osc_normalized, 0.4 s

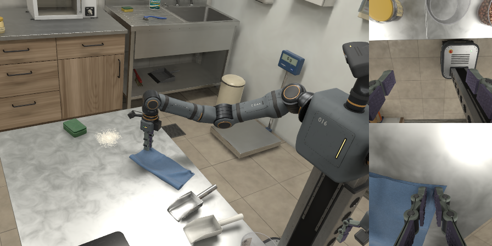R 546 -514 22, -2 -1 -100, -82 -58 2, 12. L 402 336 239, 0 0 -100, 0 -100 0, 106. Camera 1118 483 900, -50 -67 -54, -84 52 14

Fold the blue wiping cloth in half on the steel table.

[0.022, 0.019, -0.005, 0.000, 0.000, 0.000, 1.00, 0.000, 0.000, 0.000, 0.000, 0.000, 0.000, -1.00]
